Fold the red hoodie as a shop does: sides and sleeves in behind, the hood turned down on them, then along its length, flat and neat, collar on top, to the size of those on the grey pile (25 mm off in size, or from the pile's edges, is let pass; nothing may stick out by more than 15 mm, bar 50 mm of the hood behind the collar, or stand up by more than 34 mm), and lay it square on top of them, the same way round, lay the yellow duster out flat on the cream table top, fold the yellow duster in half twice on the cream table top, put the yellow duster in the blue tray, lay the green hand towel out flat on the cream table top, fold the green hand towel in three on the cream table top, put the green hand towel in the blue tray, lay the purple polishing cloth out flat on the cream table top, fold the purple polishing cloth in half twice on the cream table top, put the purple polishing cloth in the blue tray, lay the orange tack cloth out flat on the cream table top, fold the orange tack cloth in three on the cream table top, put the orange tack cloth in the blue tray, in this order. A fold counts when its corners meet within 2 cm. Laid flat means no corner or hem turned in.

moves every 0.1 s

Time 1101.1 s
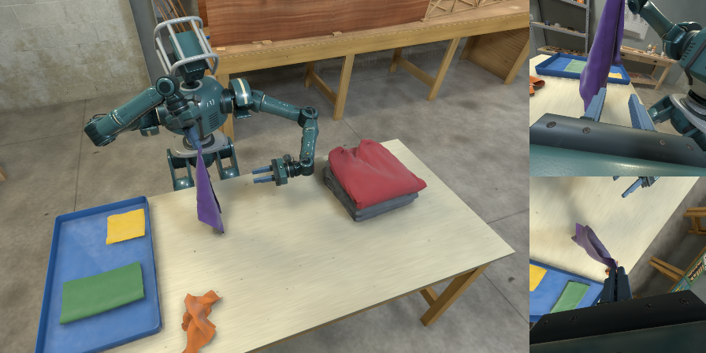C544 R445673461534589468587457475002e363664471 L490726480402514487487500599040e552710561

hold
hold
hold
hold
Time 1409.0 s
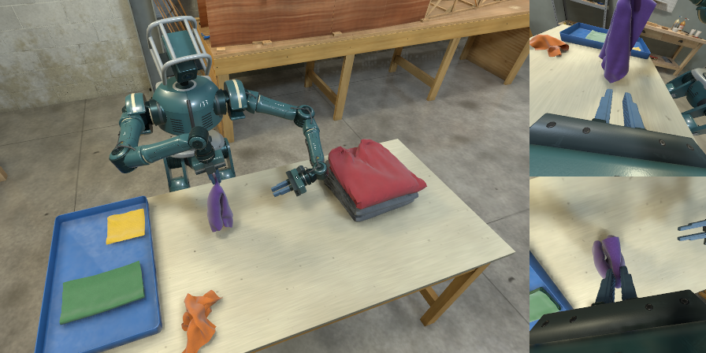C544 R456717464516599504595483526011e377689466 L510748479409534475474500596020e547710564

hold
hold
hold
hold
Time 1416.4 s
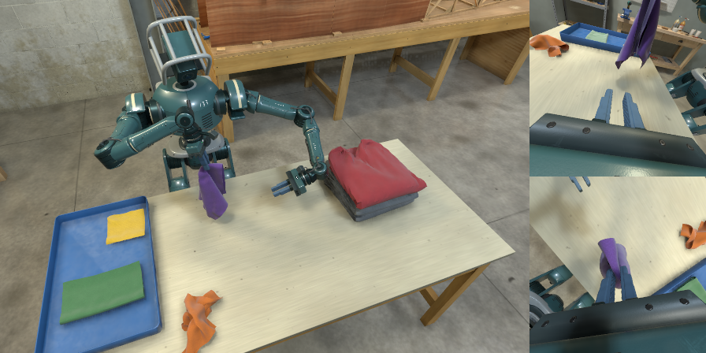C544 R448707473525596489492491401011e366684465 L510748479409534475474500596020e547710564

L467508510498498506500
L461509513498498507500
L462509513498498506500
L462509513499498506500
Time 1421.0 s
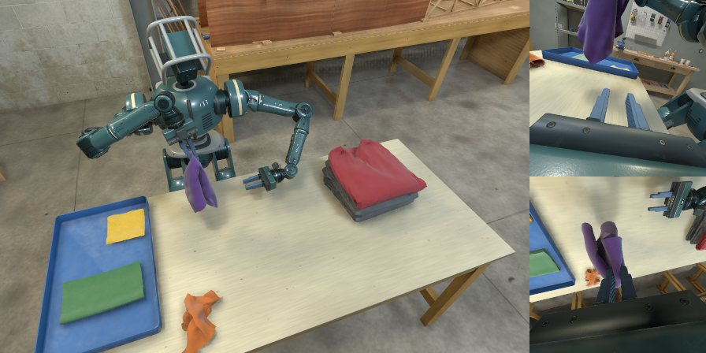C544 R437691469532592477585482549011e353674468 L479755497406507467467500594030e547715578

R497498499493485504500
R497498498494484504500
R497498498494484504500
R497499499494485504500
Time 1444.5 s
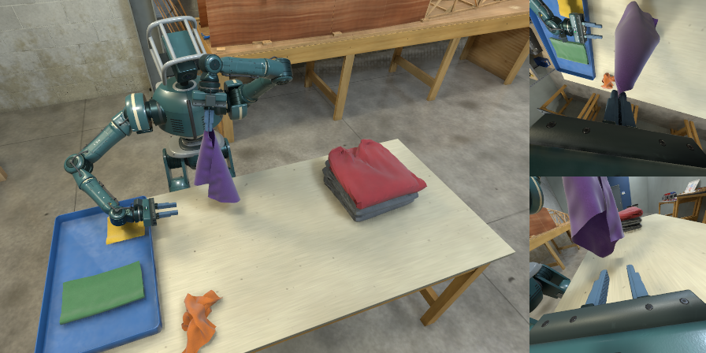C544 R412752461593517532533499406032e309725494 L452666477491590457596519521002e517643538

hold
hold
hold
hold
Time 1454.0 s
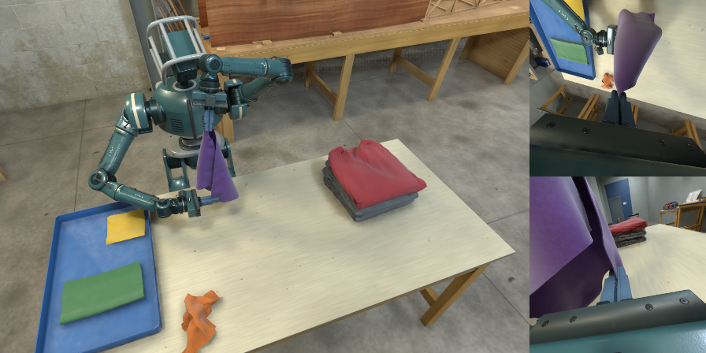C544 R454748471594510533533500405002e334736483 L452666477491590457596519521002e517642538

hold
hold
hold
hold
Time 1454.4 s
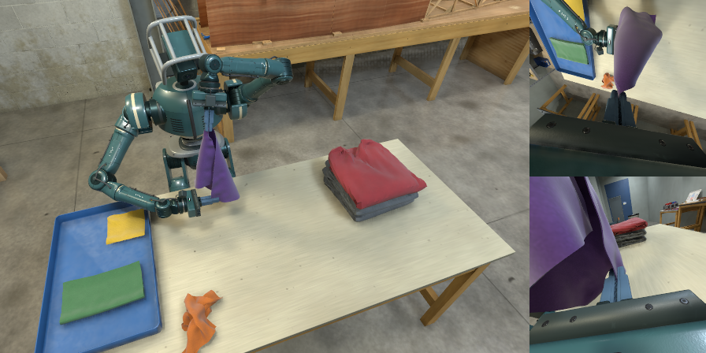C544 R454748471594510533533500405002e334736483 L452666477491590457596519521002e517642538

hold
hold
hold
hold
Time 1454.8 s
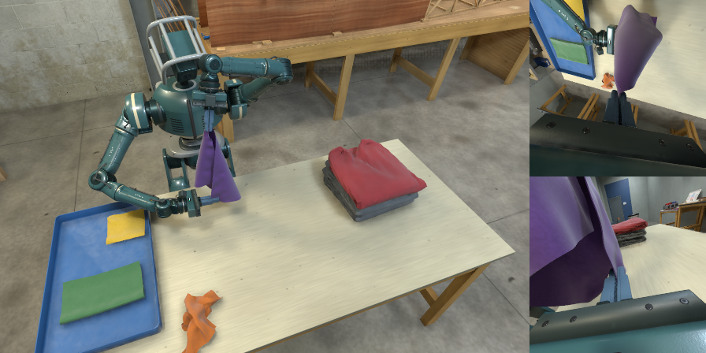C544 R454748471594510533533500405002e334736483 L452666477491590457596519521002e517642538

hold
hold
hold
hold
R494499499498500503500 L504503502501495501500
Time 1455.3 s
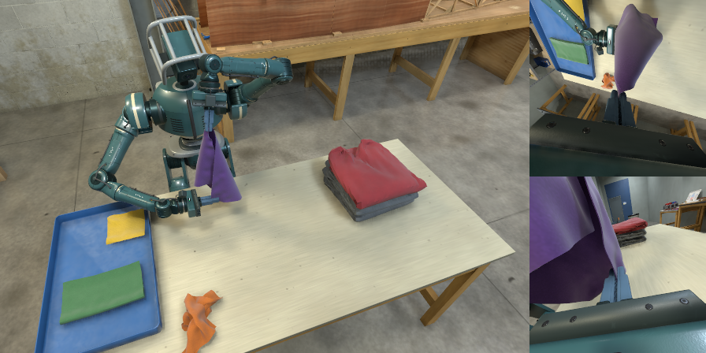C544 R454748471594510533533500405002e334736483 L452666477491590457596519521002e517642538

R489497498497500506500 L508507504502489503500
R486495498497501507500 L509508505502486504500e504499508
R487495498497501508500 L508508504502486504500
R487494498497500508500 L508508505503487504500
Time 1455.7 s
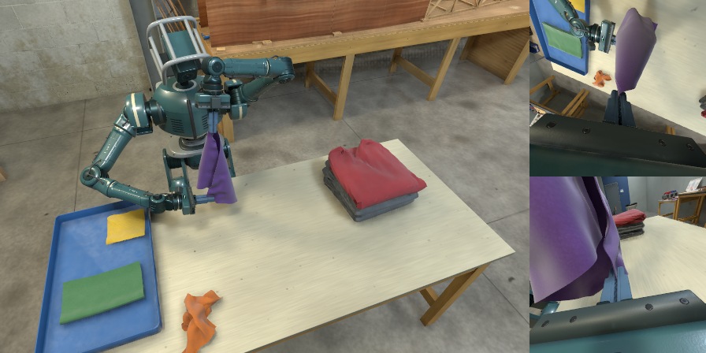C544 R449747470593519531532499405002e328728481 L455669478494590458590523537002e519642541

R487495499497499507500 L509508505503487504500
R487496499497500507500e489479497 L509508504502486504500
R486495499497501507500 L509508504502486504500
R487495499498500507500 L509508505503487504500
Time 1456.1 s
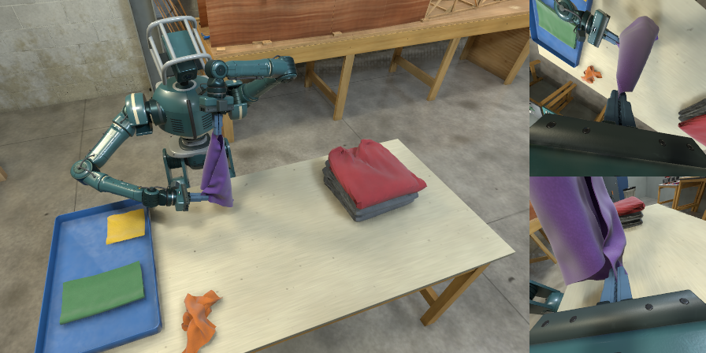C544 R442744469590532529532498405002e323719480 L460673480497592460577527558002e521643543

R487497499498500507500 L509507505503487504500
R486496499497500508500 L509507504502486504500
R486495499497500508500 L508508505502486504500e504500508
R486495498497500507500 L508508505502487504500
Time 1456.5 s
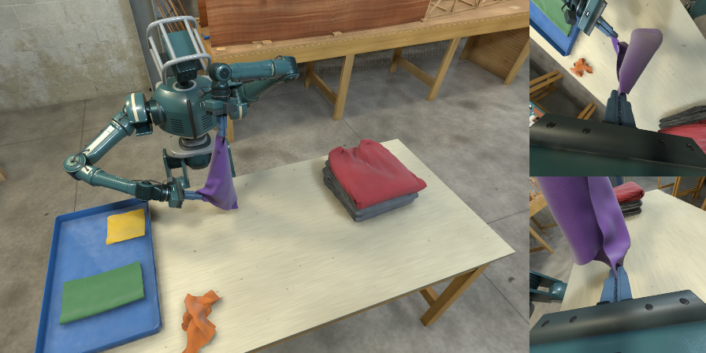C544 R437742468586544527532497405002e319712480 L463677483499593463562529573002e523644546

R486495498497500507500 L509508505502487504500
R486493498496501509500 L509509505503487503500
R487491499496501510500 L510511506503487501500
R487491500495501511500 L510512506502486500500
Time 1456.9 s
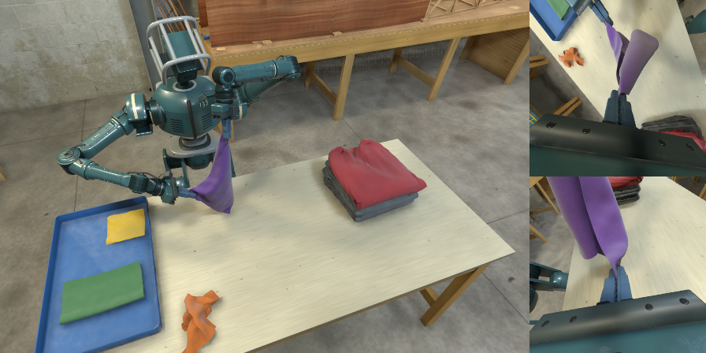C544 R430739468579556524531496405002e316704480 L468681485502594467544528585002e525644548

R486492501495500511500 L510513506502486501500
R486491500496500510500 L510513506502487501500
R487491500496501510500 L509513506502487500500e502499505
R487492500495501511500 L509512506502487500500
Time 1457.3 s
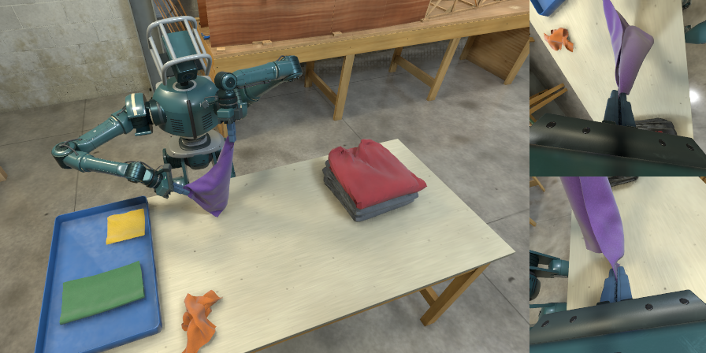C544 R424735468570569518531494405002e315697481 L472687487508595471525526593002e526645550

R486492500495501511500 L510512506502487501500
R486491500496501510500e500483501 L511513505502487501500
R486490500496500511500 L511513506503487501500
R486491500496500511500 L509512507502487501500
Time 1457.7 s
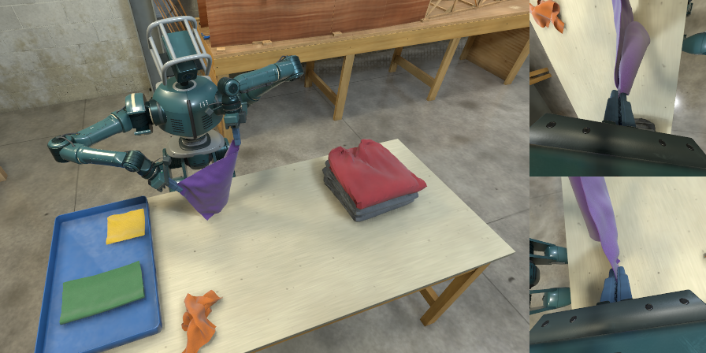C544 R418731468557581512531492405002e314690481 L477693490512596476506523597002e528646551

R487491500495501510500 L509513507502487500500
R488491501494501511500 L508513506502490498500
R490491502494501512500 L508514506502492497500e499498501
R491491502494501512500 L507515506502492497500
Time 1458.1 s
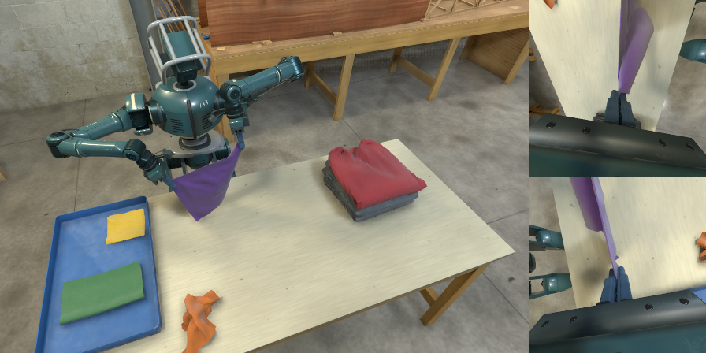C544 R413727468543590504531489406002e316685481 L480699493517597481490520597002e529646552

R491491502494501512500 L507514506501492497500
R491490502494501512500 L507514506501492497500
R490490501494501512500 L508514506502492497500
R490489501494501512500 L507515506502492496500
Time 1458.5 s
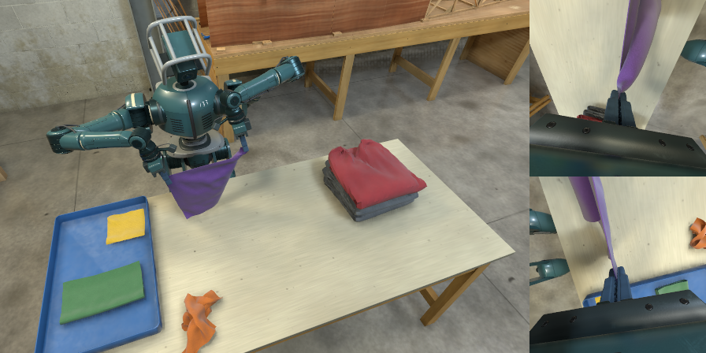C544 R408723469525597494532486406002e320678479 L483705496524596486479519596002e529646551

R490489502494502512500 L507515506502492496500
R490489502494502512500 L507514506502493497500
R491490502494501511500 L507513506501493497500
R495494501496500507500 L504508504
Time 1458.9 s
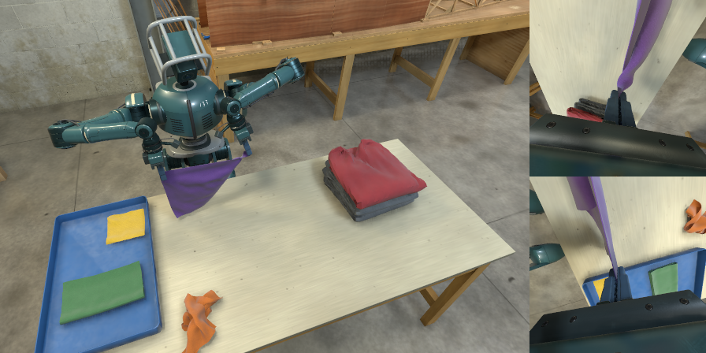C544 R404718469508598485532483407002e325672478 L486712498530595492469518593002e528647549

hold
hold
hold
hold
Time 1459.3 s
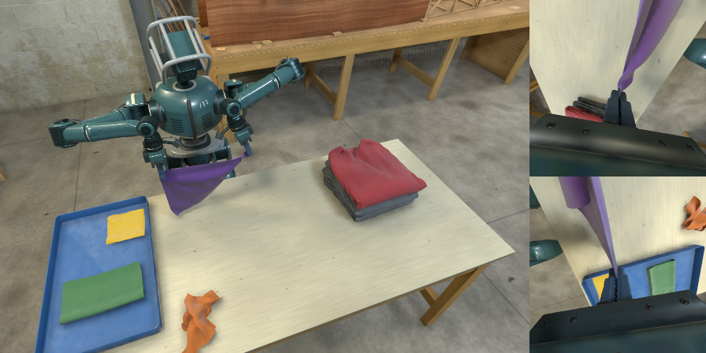C544 R404717470506598483533482407002e326671478 L487712499531595492468518593002e528647549

hold
hold
hold
hold
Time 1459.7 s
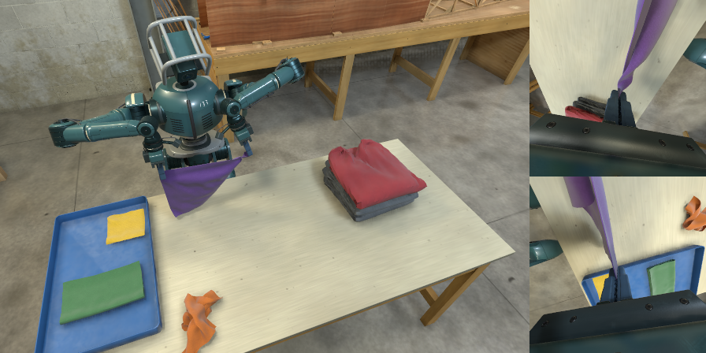C544 R404717470506598484533482407002e326671478 L487712499530595492468518593002e528647549

hold
hold
hold
hold
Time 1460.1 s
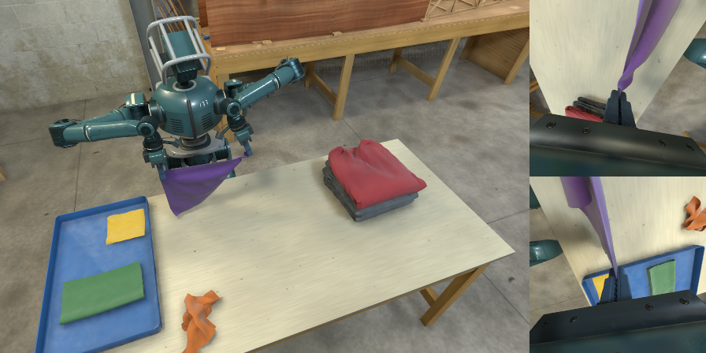C544 R404718470506598484533482407002e326671478 L487712499530595492468518593002e528647549

hold
hold
hold
hold
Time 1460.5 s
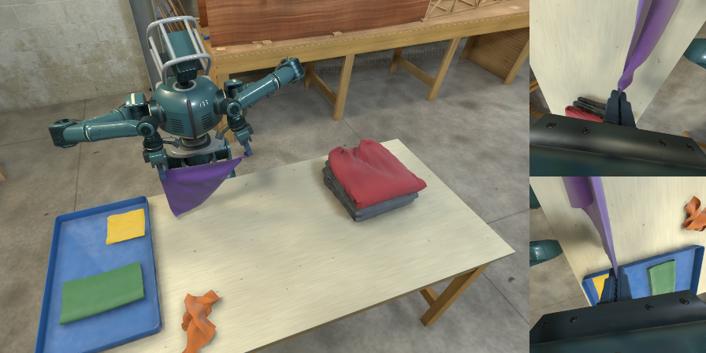C544 R404718470506598484533482407002e326671478 L487712499530595492468518593002e528647549

hold
hold
hold
hold
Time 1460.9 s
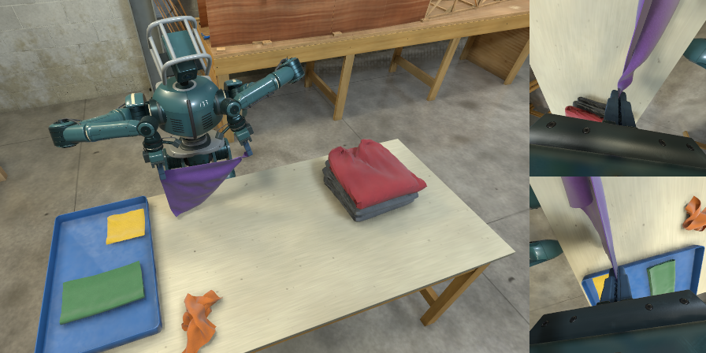C544 R404717470506598484533482407002e326671478 L487712499530595492468518593002e528647549

hold
hold
R504494501499500501500 L499507498499500506500
R508487501499501502500 L497514496498500513500e514514508
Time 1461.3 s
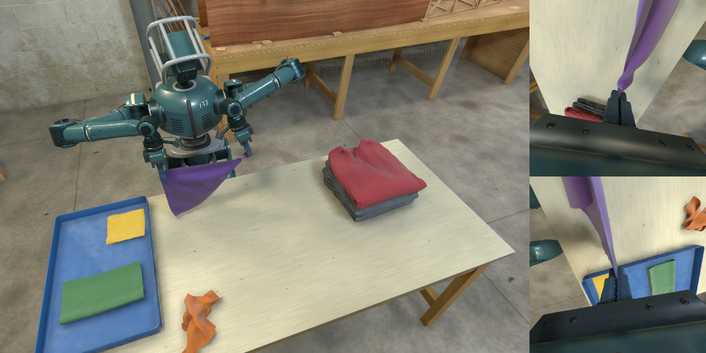C544 R404717470506598483533482407002e327670477 L486713498527596491468518593002e530649550

R511484501499501503500 L496517496498501515500
R510484501498500503500 L495517496497501515500
R510484499498500502500e514485500 L494517495497501515500
R511484499499500502500 L495517495497501515500
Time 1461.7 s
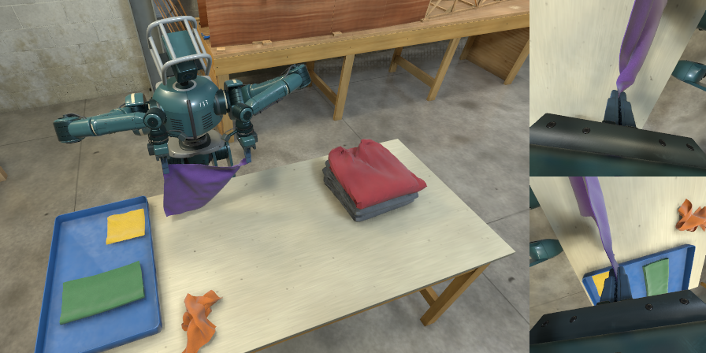C544 R409709470502598481533481407002e334664476 L484721496505599487465514593002e537657554

R510484500499500502500 L495516496497502515500
R510485500498500502500 L495515496497502515500
R510485500498501502500 L495515496497501515500
R510484500498501502500 L496515496497501515500
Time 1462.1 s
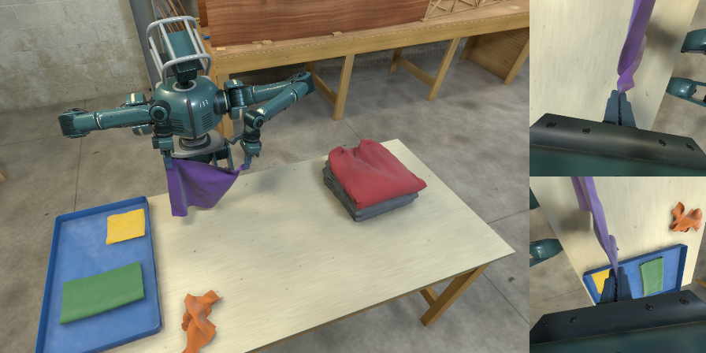C544 R414702470498598479533481408002e340659476 L482728494481597482465510593002e543668559

R510484500498500502500 L496515497497501515500
R510484500498500502500 L495515496498501515500
R512485501498500501500 L489514493497501515500
R513485502497500501500 L484513490496501515500e503511499
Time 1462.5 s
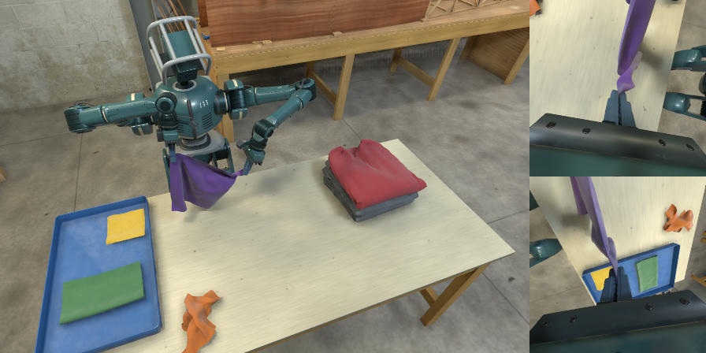C544 R418695470496597476533479408002e347655477 L479735492460589479465507593002e547677563

R513485502496500501500e514482508 L480513490497501516500
R513485502496500500500e512479513 L480512491497501516500
R513484502496500500500 L481512490496501516500
R513483502496500501500 L481511490496501516500
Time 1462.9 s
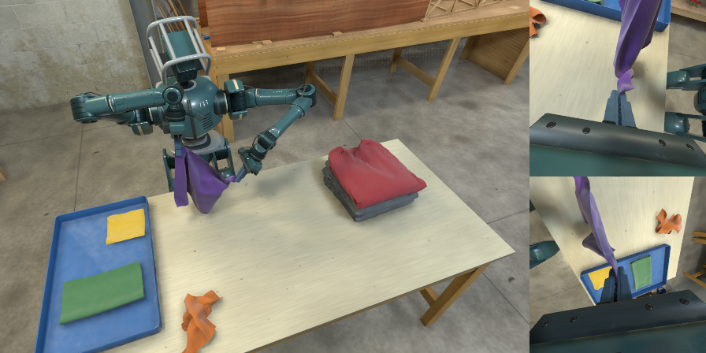C544 R424688471494595470534474410002e353647481 L471740487439575475465503594002e548683561

R514484502496500501500 L481512490496501516500
R514484502497500500500e515485512 L482511490496501515500
R514484502497500500500e513481516 L482511490497501516500
R513483501496500500500 L482511490497500516500
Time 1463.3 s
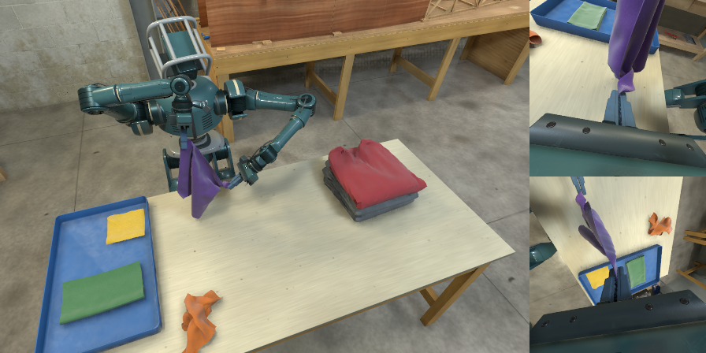C544 R430681472493594466534470411002e360641486 L462745483423557472466500594002e547693556

R511484499496500500500 L483508490496500515500
R510485498496499499500 L484505491495500515500
R508486499497499499500 L484503491495500514500
R508485500497500499500 L483503490495499514500
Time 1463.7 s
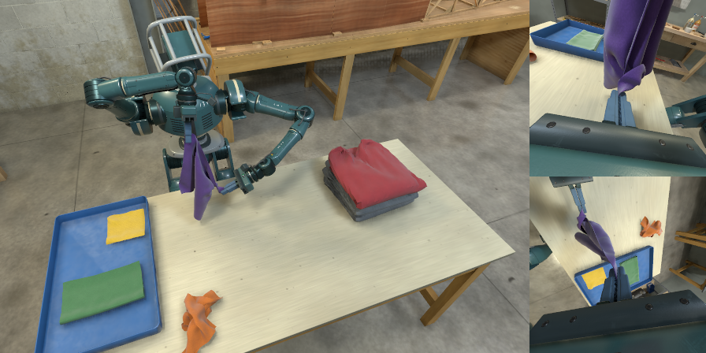C544 R435674472494592461534465413002e364638489 L455748478412536469467499594002e546706553

R508485499496500499500e507489513 L483503490495499514500
R508486499497499499500e505486517 L485503492495500513500
R505491500498500499500 L491502496497500508500
L497501498
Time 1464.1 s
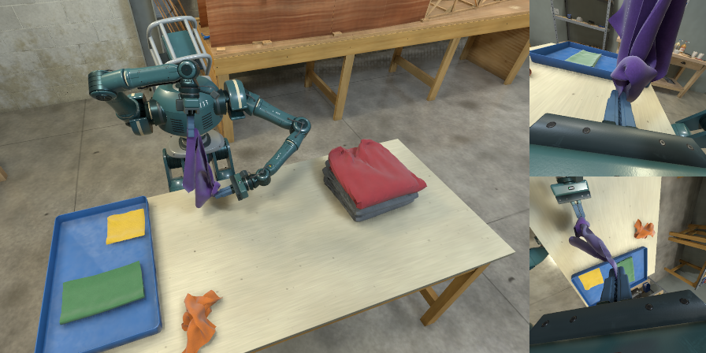C544 R438669472496590457534461415002e366633494 L449749475407518467466499594002e542719552

hold
L500500500500500500500
R500499500
hold
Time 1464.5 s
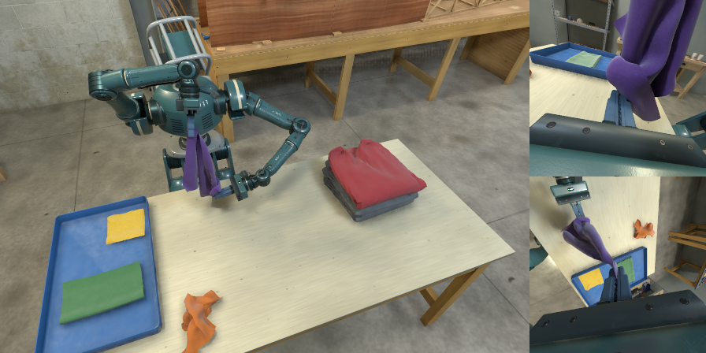C544 R438669472496590457533460415002e366633494 L449749475407517467466499594002e542719552

hold
hold
hold
L502500502500500500538
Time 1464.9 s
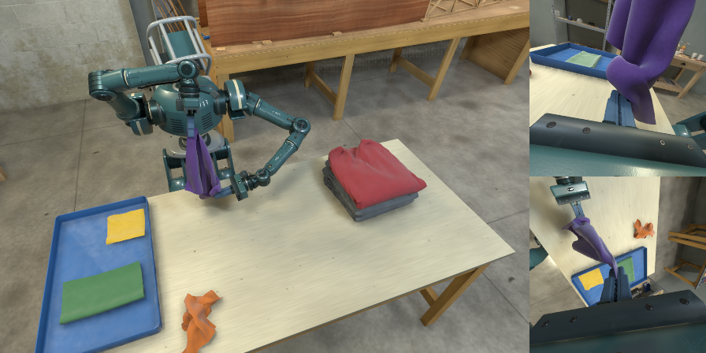C544 R438669472496590457534460415002e366633494 L449749475407518467466499594002e542719552

L503500503
L503499503
L503499503500501500500
L504499503
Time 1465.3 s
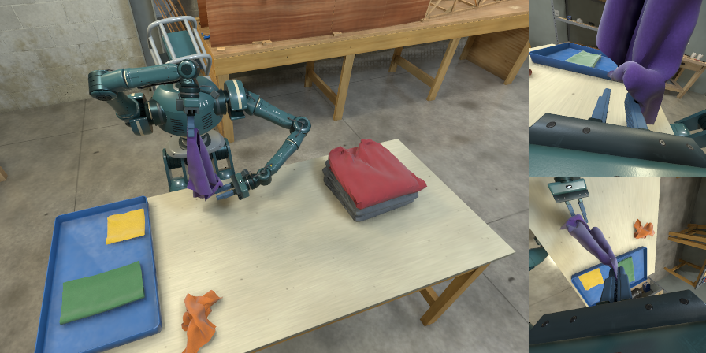C544 R438669472496590457534460415002e366633494 L450749476407518467467499594031e543718553

L507499503
L521500508499500501500
L536501513e509491525
L542502515500500502500
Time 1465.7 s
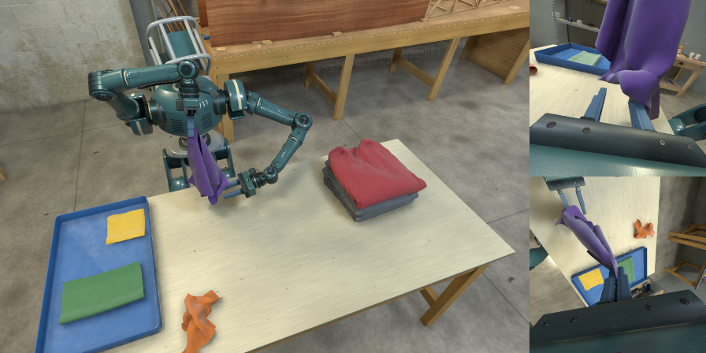C544 R438669472496590457534460414002e366633494 L460749480407517467467500594040e545716560

L541502514
L541502514500500501500
L539501514499501501500
L524501509
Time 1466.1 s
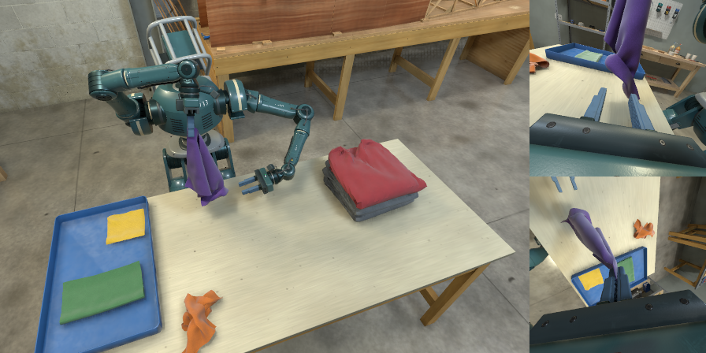C544 R438669472496590457534460414002e366633494 L478750487407515467467500594040e548712571

L507500502500500501500
hold
hold
hold
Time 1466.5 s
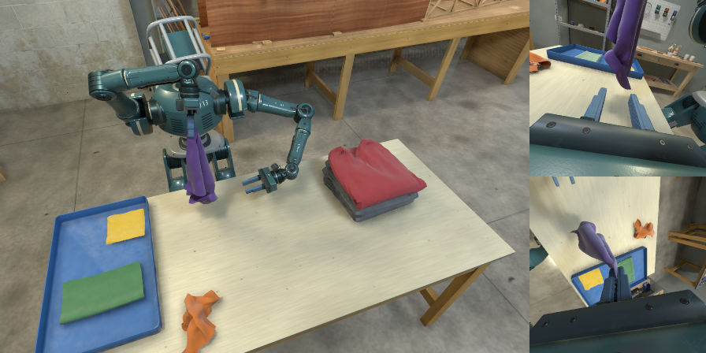C544 R438669472496590457533460414002e366633494 L480750487406514467467500594040e548712572

hold
L500500500
hold
hold
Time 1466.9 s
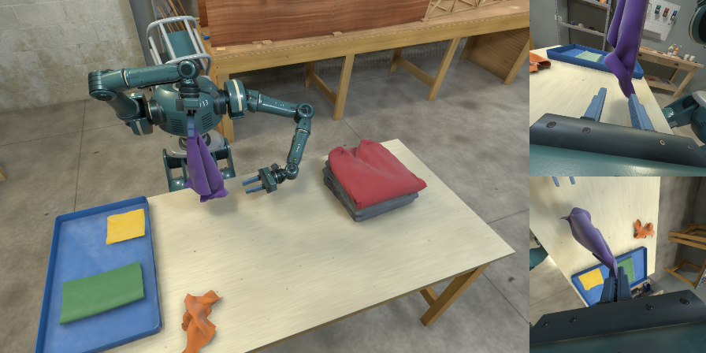C544 R438669472496590457534460414002e366633494 L480750487406514468467500594040e548712572

hold
hold
hold
hold
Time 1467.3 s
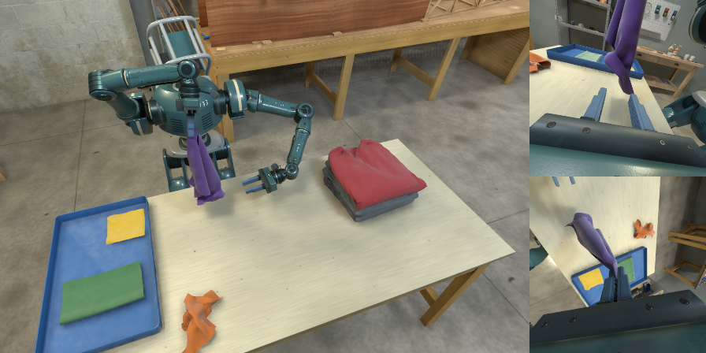C544 R438669472496590457534460415002e366633494 L480750487406514467467500594040e548712572

hold
hold
hold
hold
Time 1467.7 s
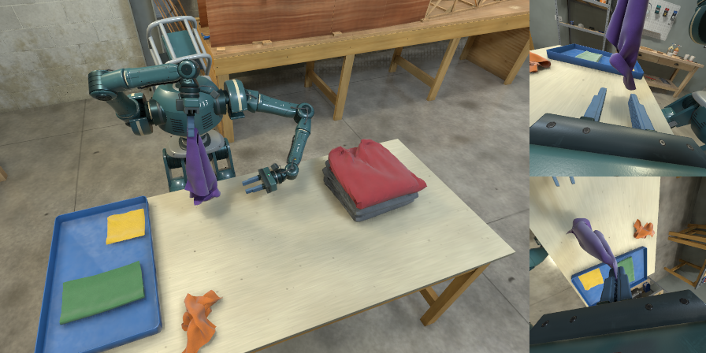C544 R438669472496590457534460415002e366633494 L480750487406514467467500594040e548712572

hold
hold
hold
hold
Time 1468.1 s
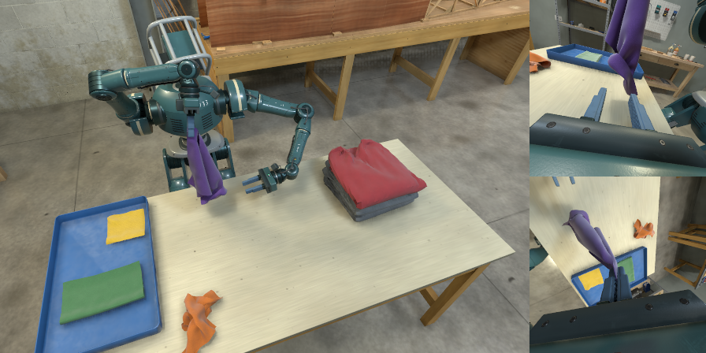C544 R438669472496590457534460414002e366633494 L480750487406514467467500594040e548712572

hold
hold
hold
hold
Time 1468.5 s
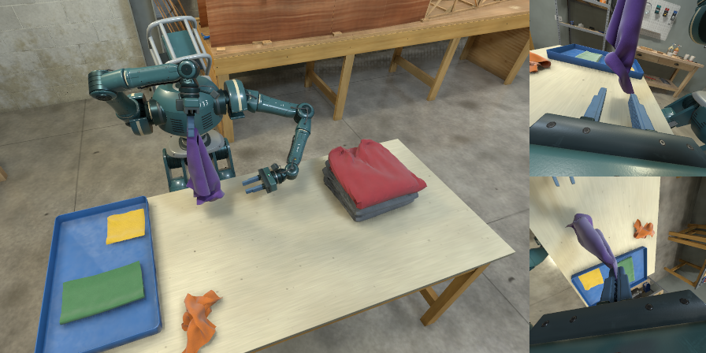C544 R438669472496590457534460414002e366633494 L480750487406514467467500594040e548712572

hold
hold
hold
hold
